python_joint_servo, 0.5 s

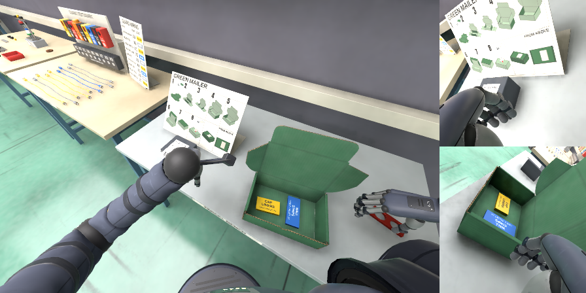R joints -48 35 67 117 97 -94 -68, 206 -489 126, 2 -1 -100, 66 75 1, 76, tips 15 1 125, 21 92 125, 4 92 125, -12 93 121, -28 95 107. L joints 39 12 -56 124 10 -114 59, 438 8 154, 0 -1 -100, -100 3 0, 62, tips 15 -8 124, 21 -85 126, 4 -85 125, -13 -86 122, -28 -88 109. Torso joints 694. Base. Head -10 48. Camera 127 -14 623, 66 -12 -74, -17 -98 0
right.servo_j([-0.831, 0.614, 1.169, 2.038, 1.686, -1.648, -1.185])
right.gripper.move(0.076)
right.move_thumb(0.015, 0.001, 0.125)
right.move_index(0.021, 0.092, 0.125)
right.move_middle(0.004, 0.092, 0.125)
right.move_ring(-0.012, 0.093, 0.121)
right.move_little(-0.028, 0.095, 0.107)
left.servo_j([0.688, 0.206, -0.972, 2.163, 0.178, -1.991, 1.035])
left.gripper.move(0.062)
left.move_thumb(0.015, -0.008, 0.124)
left.move_index(0.021, -0.085, 0.126)
left.move_middle(0.004, -0.085, 0.125)
left.move_ring(-0.013, -0.086, 0.122)
left.move_little(-0.028, -0.088, 0.109)
torso.move(0.694)
base.move(0.000, 0.000, 0.000)
head.move(-0.174, 0.839)

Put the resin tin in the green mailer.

right.servo_j([-0.747, 0.726, 1.147, 1.829, 1.593, -1.539, -1.007])
right.move_index(0.021, 0.093, 0.126)
right.move_middle(0.004, 0.093, 0.125)
right.move_little(-0.028, 0.094, 0.107)
left.move_middle(0.004, -0.086, 0.125)
left.move_little(-0.028, -0.087, 0.109)
head.move(-0.173, 0.838)
